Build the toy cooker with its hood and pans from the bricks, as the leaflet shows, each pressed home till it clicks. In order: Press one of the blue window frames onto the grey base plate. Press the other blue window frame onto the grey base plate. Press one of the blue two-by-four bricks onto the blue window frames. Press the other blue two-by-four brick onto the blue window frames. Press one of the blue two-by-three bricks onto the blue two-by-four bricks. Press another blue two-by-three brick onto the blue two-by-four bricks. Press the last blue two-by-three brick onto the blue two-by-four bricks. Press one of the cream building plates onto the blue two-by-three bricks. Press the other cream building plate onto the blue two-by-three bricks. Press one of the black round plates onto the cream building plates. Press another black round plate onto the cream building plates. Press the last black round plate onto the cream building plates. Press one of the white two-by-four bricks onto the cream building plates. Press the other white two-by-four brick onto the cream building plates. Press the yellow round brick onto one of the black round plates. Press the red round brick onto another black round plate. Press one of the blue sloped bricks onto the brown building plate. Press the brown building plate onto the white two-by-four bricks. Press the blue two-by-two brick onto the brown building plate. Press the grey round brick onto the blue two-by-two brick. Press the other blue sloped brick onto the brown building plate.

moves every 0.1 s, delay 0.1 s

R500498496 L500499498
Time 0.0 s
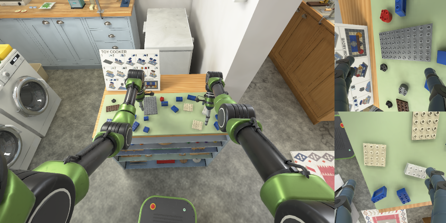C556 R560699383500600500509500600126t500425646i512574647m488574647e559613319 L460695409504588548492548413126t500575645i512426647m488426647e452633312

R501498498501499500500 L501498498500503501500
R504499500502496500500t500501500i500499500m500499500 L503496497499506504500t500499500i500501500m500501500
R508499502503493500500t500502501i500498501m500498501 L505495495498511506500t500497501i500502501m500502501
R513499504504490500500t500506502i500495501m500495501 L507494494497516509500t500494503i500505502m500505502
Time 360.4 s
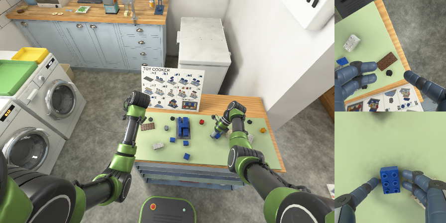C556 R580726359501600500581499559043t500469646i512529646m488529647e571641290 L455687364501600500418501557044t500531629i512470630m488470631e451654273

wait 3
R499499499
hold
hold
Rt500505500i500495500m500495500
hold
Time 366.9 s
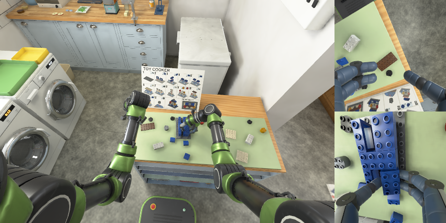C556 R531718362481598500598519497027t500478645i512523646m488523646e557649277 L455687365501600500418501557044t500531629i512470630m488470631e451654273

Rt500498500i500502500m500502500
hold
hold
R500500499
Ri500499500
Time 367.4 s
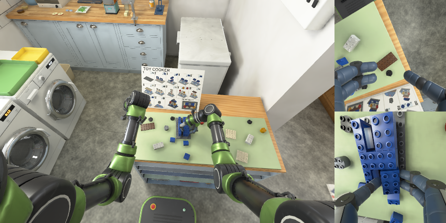C556 R531718362481598500598519497032t500476645i512525646m488525647e557649277 L455687365501600500418501557044t500531629i512470630m488470631e451654273

hold
R500498499
R499494499500499498500
R498488498500499495500
R497481498500500491500
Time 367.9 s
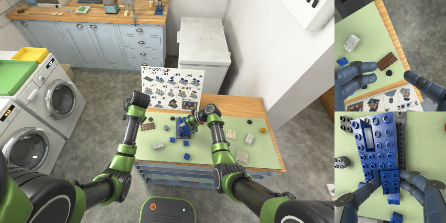C556 R531717362482598500598518497031t500476645i512524646m488525647e556650277 L455687365501600500418501557044t500531629i512470630m488470631e451654273

R497478498500500488500t500504500i500496500m500496500
R497483499500500487500m500495500
R497491499500500488500t500505500i500496500m500495500
R498497499500500492500t500504500i500496500m500495500
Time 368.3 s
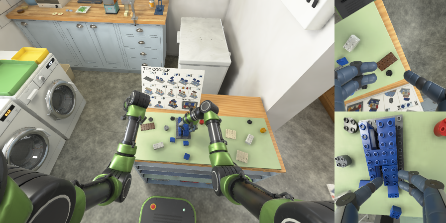C556 R531712362493600500600507498026t500479645i512522646m488522647e555650276 L455687365501600500418501557044t500531629i512470630m488470631e451654273

Rt500504500i500496500m500495500
Rt500504500i500496500m500495500
Rt500504500i500496500m500495500
Rt500504500i500496500m500495500
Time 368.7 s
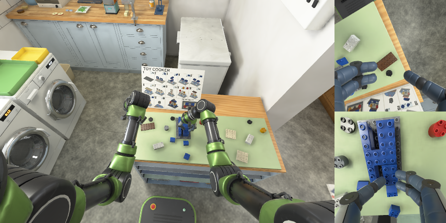C556 R531711362500600500600500498016t500484645i512517646m488516647e554650276 L455687365501600500418501557044t500531629i512470630m488470631e451654273

Rt500504500i500496500m500495500
Rt500503500i500496500m500496500
Rt500501500i500498500m500499500
Rt500508497i500494498m500493498
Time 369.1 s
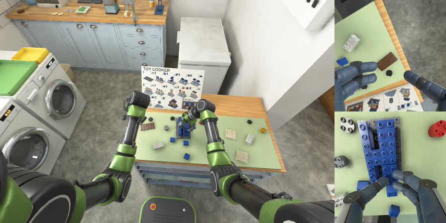C556 R531711362500600500600500498006t500489645i512512646m488511647e554650276 L455687365501600500418501557044t500531629i512470630m488470631e451654273

Rt500502499i500499499m500498499
Rt500506497i500495498m500494498
Rt500497502i500500501m500502501
hold
hold
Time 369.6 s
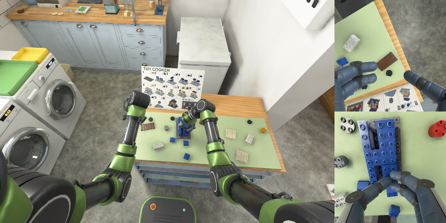C556 R531711362500600500600500498000t500493643i512508645m488506645e553650276 L455687365501600500418501557044t500531629i512470630m488470631e451654273

hold
R500503499
R500507499501500499500
R500510499
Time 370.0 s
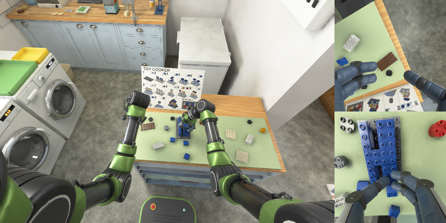C556 R531712362500600500600500498002t500490646i512509646m488509646e553650276 L455687365501600500418501557044t500531629i512470630m488470631e451654273

R500511499
R501512500500500500500
R501516500t500499500
R501516500i500501501m500502501
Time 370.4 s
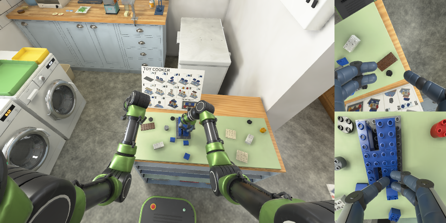C556 R531714363501600501600499498001t500491645i512509646m488508646e554650277 L455687365501600500418501557044t500531629i512470630m488470631e451654274

R501518499
Rt500497502
R501516499t500496502m500503502
R501511499t500496503i500502502
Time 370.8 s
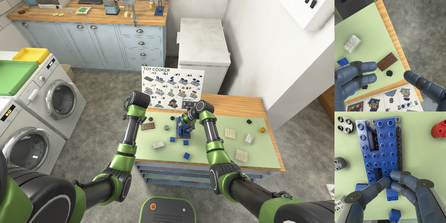C555 R530715365500600501600500498000t500492644i512509645m488508645e554650279 L455687366501600500418501557044t500531629i512470630m488470631e451654275

R501503499t500495503m500503503
R502495499
R502487498t500494503i500502502m500504503
R502486498m500504502
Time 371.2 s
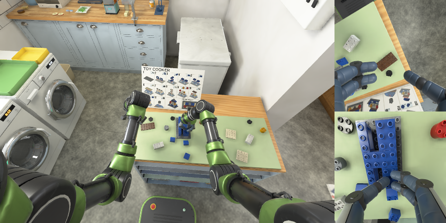C556 R531713363501600500600499498005t500488646i512510647m488510648e553650276 L455687365501600499418501557044t500531629i512470630m488470631e451654273

Rt500500501i500500499m500501500
Rt500502499i500499499m500499499
Rt500503498m500498498
hold
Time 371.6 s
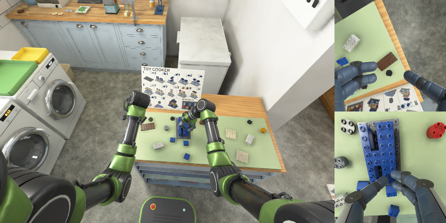C556 R531710363501600500600499498005t500488647i512510647m488511648e554650276 L455687365501600500418501557044t500531629i512470630m488470631e451654273

hold
hold
hold
R500500499
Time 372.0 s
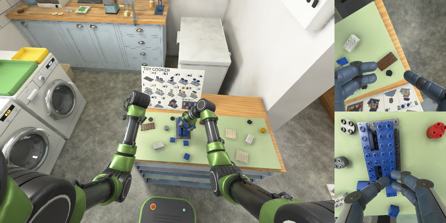C556 R531711363501600500600499498003t500489645i512510647m488509646e554650275 L455687365501600500418501557044t500531629i512470630m488470631e451654273

hold
hold
hold
hold
Rt500497501i500503501m500503501
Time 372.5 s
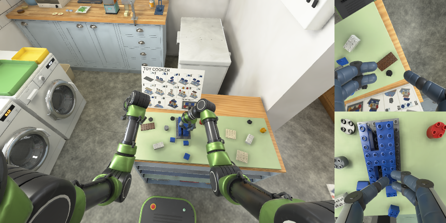C556 R531711363501600500600499498003t500489645i512510647m488509646e554650276 L455687365501600500418501557044t500531629i512470630m488470631e451654273

Rt500481506i500518505m500519506
Rt500462506i500536505m500539506
Rt500448500i500552500m500548502
Rt500454495i500547496m500539497
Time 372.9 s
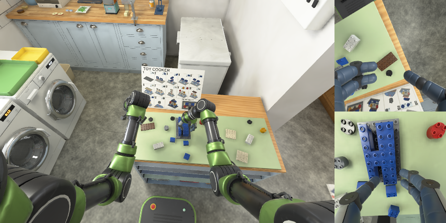C556 R531711363501600500600499498055t500463652i512534652m488536653e554650276 L455687365501600500418501557044t500531629i512470630m488470631e451654273

Rt500471494i500531494m500530493
Rm500517495
hold
hold
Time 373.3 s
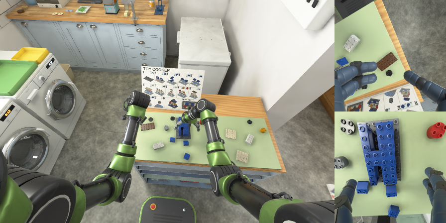C556 R531711363501600500600499498126t500426646i512573647m488572647e554650276 L455687365501600500418501557044t500531629i512470630m488470631e451654273

R511498499500501500500t500508500i500492500m500492500
R524498498500502500500t500512500i500488500m500489500
R542498498500503500500t500511499i500489499m500490499
R555500498500504500500t500510499i500490499m500490499
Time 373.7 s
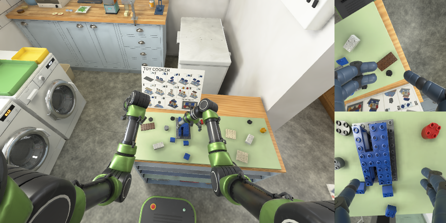C556 R538710363501600500600499496109t500436646i512562647m488562647e556650275 L455687365501600500418501557044t500531629i512470630m488470631e451654273

R563502499500505500500t500511500i500489500m500490500
R565504499500506500500t500512500i500487500m500488500
R565504498500506500500t500512500i500489500m500489500
R565505497500505500500t500506500i500495500m500496500
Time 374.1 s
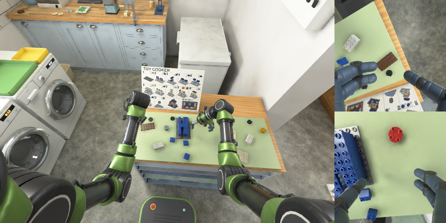C556 R556711363500600500600500491085t500448646i512550647m488551647e560650275 L455687365501600500418501557044t500531629i512470630m488470631e451654273

R564505498500505499500t500502500i500497500m500498500
R563507499500505499500t500505500i500495500m500496500
R563508499500506499500t500514499i500489500m500489500
R562509499500506500500t500502500i500498500m500498500
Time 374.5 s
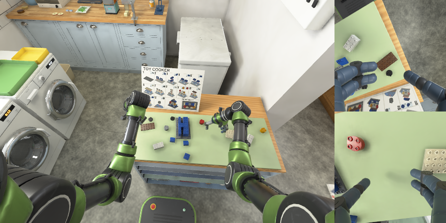C556 R577714362500600500599500485073t500455646i512544646m488546647e567649277 L455687365501600500418501557044t500531629i512470630m488470631e451654273

R561513496499505500500t500496500i500503500
R558516495500505500500
R549518495500504499500t500497500
R537517495500503499500
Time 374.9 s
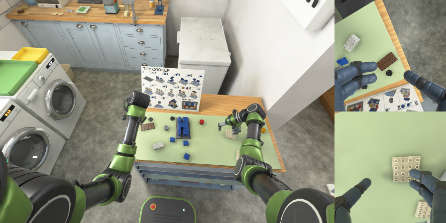C556 R600719361499600500598501478073t500454646i512544646m488544647e578644283 L455687365501600500418501557044t500531629i512470630m488470631e451654273

R522511497
hold
hold
hold
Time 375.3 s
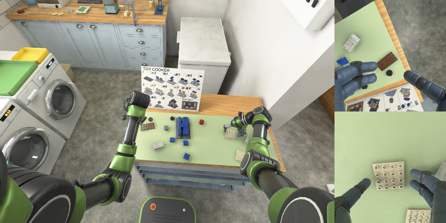C556 R605722361500600500597500477073t500454646i512545646m488545647e581641285 L455687365501600500418501557044t500531629i512470630m488470631e451654273

hold
hold
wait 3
R498503502500501500500
R498508505
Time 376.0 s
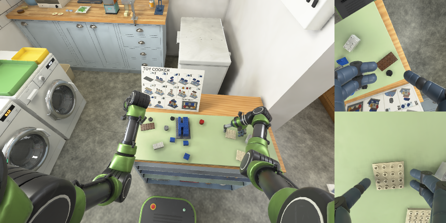C556 R605722361500600500597500477073t500454646i512545646m488545647e581641285 L455687365501600500418501557044t500531629i512470630m488470631e451654273

R499509505
R499508502
R499505500
R499503498
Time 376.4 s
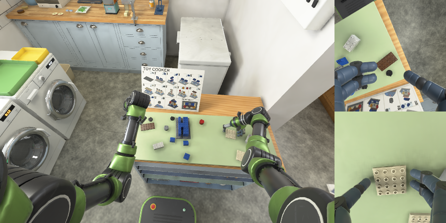C556 R605725363500600499597500476073t500454646i512545646m488545647e583639288 L455687365501600500418501557044t500531629i512470630m488470631e451654273

hold
hold
hold
R499500499501500500500
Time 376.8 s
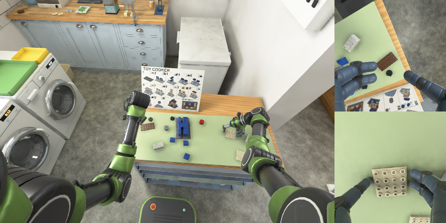C556 R605726363500600499597500476073t500454646i512545646m488545647e583639288 L455687365501600500418501557044t500531629i512470630m488470631e451654273

hold
hold
hold
R499500499500500500500t500505494i500495494m500495494
hold
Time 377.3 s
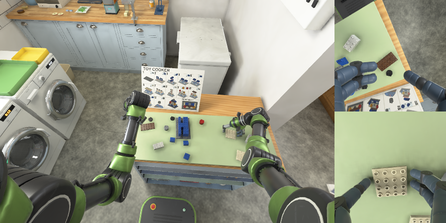C556 R605726363500600500597500476073t500454645i512545646m488545646e583639288 L455687365501600500418501557044t500531629i512470630m488470631e451654273

Rt500505493i500495493m500495493
Rt500505494i500496494m500496494
Rt500503500i500498500m500498500
Rt500502497i500498497m500498497
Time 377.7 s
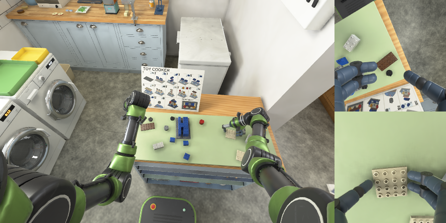C556 R605727362500600500597500476058t500462637i512537638m488537638e583639287 L455687364501600500418501557044t500531629i512470630m488470631e451654273

Rt500502499i500498499m500498499
Rt500503499i500497499m500498499
Rt500500499i500500499m500500499
Rt500499499i500501499m500501499
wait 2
Rt500495505i500505506m500505506
Rt500494506i500504506m500504506
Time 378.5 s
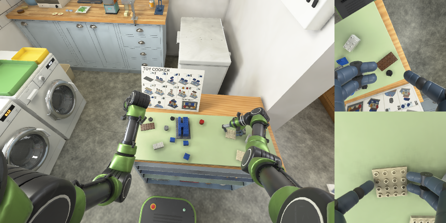C556 R605726363500600500597500476056t500463635i512536636m488536636e583639287 L455687365501600500418501557044t500531629i512470630m488470631e451654273

Rt500496505i500504505m500504505
hold
Rt500500501i500501501
hold
hold
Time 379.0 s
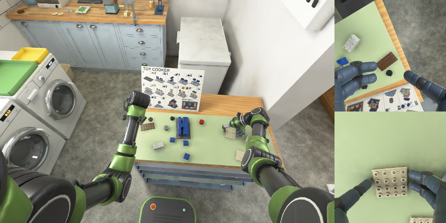C556 R605726363500600500597500476067t500458642i512542643m488542643e583639287 L455687365501600500418501557044t500531629i512470630m488470631e451654273

R499501498
R499503498
hold
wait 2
Rt500504495i500495495m500495495
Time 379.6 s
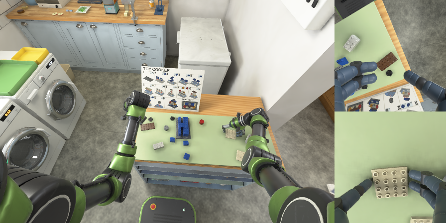C556 R605727363501600500597499476067t500458642i512542643m488542643e583639288 L455687365501600500418501557044t500531629i512470630m488470631e451654273

Rt500503500i500497500m500497500
R499500499t500504500i500497500m500497500
R499500499t500504499i500498499m500498499
R499502498m500497498
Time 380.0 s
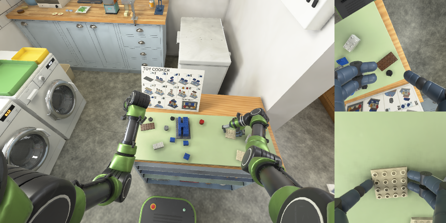C556 R605727362500600500597500476061t500461640i512538641m488538641e583639288 L455687365501600500418501557044t500531629i512470630m488470631e451654273

Ri500498499
R499502499
Ri500498500
hold
hold
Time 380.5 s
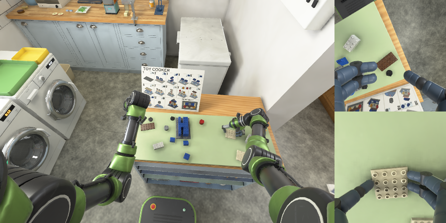C556 R605728363500600500597500476058t500462638i512538640m488538640e583639289 L455687365501600500418501557044t500531629i512470630m488470631e451654273

hold
hold
hold
R500502498
hold
hold
R500503498
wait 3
R499502499
R499501499
R499500499
R499499499
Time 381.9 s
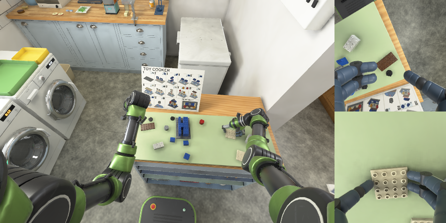C556 R605728363500600500597500476058t500462638i512537640m488537639e583639289 L455687365501600500418501557044t500531629i512470630m488470631e451654273

R499497499
R499496498
R499495498
R500494498i500498499
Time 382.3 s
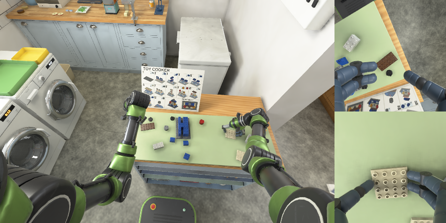C556 R605727362500600500597500476058t500463638i512537640m488537639e583639288 L455687365501600500418501557044t500531629i512470630m488470631e451654273

hold
hold
hold
Rt500499496i500501498m500501498
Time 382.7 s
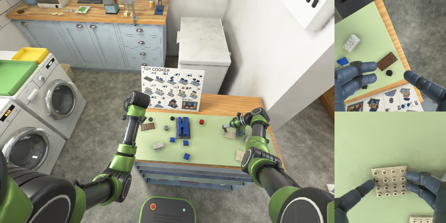C556 R605726362500600500597500476054t500464638i512535639m488536639e583640287 L455687365501600500418501557044t500531629i512470630m488470631e451654273

Rt500500499i500501500m500500499
Rt500501499i500499499m500499499
Rt500499500i500501500m500501500
Rt500502499i500499499m500499500
hold
Rt500501496i500498495m500498495
Rt500499500i500500499m500500499
Rt500501499i500499500m500499499
R499495499t500500499i500501500m500501500
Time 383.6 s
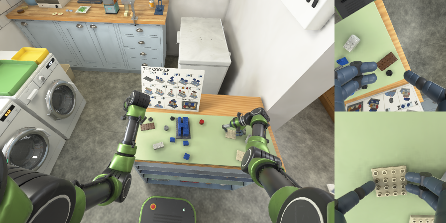C556 R605726362500600500597500476052t500465634i512534635m488535636e583640287 L455687365501600500418501557044t500531629i512470630m488470631e451654273

R499488499t500502499i500498499m500498499
R498485499t500502499
Rt500499500i500501500m500501500
R499494499t500501499i500499500m500499500
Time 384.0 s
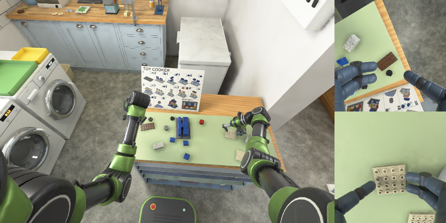C556 R605724362500600500597500476049t500467633i512533635m488533635e582641286 L455687364501600500418501557044t500531629i512470630m488470631e451654273

hold
hold
R499499499t500497500i500502500m500502500
Rt500497500i500502499m500501498
Rt500492505i500506503m500506503
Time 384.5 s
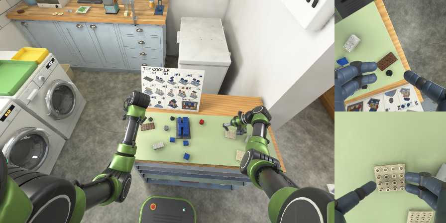C556 R605722362500600500597500476049t500467633i512533635m488533635e582641286 L455687365501600500418501557044t500531629i512470630m488470631e451654273

Rt500482511i500518510m500518510
Rt500467512i500526512m500526512
Rt500468507i500529508m500529508
Rt500481503i500518503m500518503
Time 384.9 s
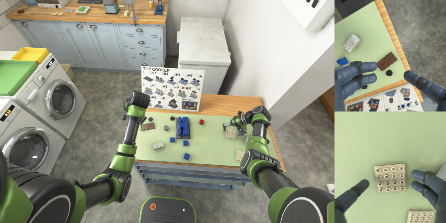C556 R605722362500600500597500476100t500439645i512556646m488556646e582641286 L455687365501600500418501557044t500531629i512470630m488470631e451654273

hold
Rt500497500i500505500m500505500
Ri500505499m500505499
Rt500503499i500497499m500497499
Rt500511500i500489500m500489500
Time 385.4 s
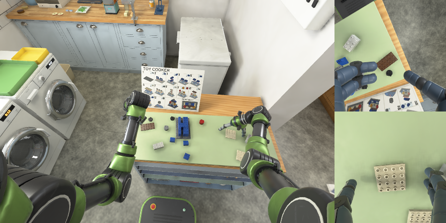C556 R605722362500600500597500476126t500426646i512573647m488573647e582641286 L455687365501600500418501557044t500531629i512470630m488470631e451654273

R500500499t500511500i500489500m500489500
Rt500511500i500489500m500489500
Rt500510499i500489499m500490499
R499499499t500510500i500489500m500490500
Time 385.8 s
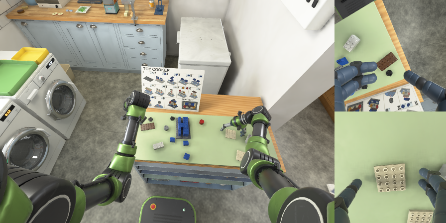C556 R605723362500600500597500476102t500439646i512558647m488558647e582641286 L455687365501600500418501557044t500531629i512470630m488470631e451654273

Rt500511500i500488500m500489500
Rt500512500i500495500m500489500
Rt500504500i500495500m500496500
Rt500504500i500495500m500496500
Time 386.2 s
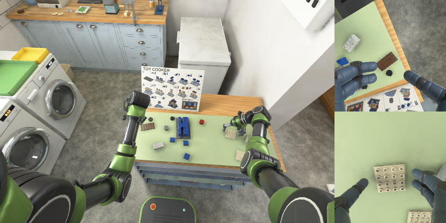C556 R605723362500600500597500476078t500451646i512547647m488547647e582641286 L455687365501600500418501557044t500531629i512470630m488470631e451654273

Ri500497500
Rt500509499i500494500m500493500
Rt500501500i500498500m500499500
Rt500507499i500493499m500494499
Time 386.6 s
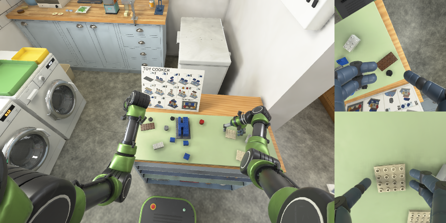C556 R605723362500600500597500476066t500458645i512542647m488541647e582641286 L455687365501600500418501557044t500531629i512470630m488470631e451654273

Rt500498500i500501500m500502500
Rm500502500
R499500499
R499500498
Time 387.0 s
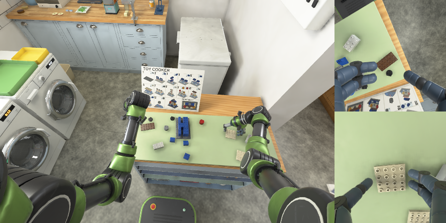C556 R605723362500600500597500476067t500457645i512542647m488542647e582641286 L455687365501600500418501557044t500531629i512470630m488470631e451654273

R499500498
R500500498
hold
R500500499
hold
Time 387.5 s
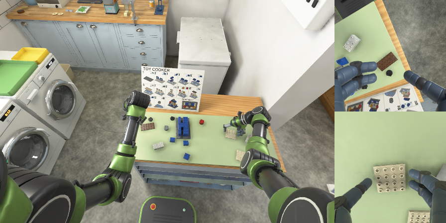C556 R605723362500600500597500476068t500457645i512542647m488542647e582641286 L455687365501600500418501557044t500531629i512470630m488470631e451654273

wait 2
R498503499
R498506499
R498508499500499500500
R499506500
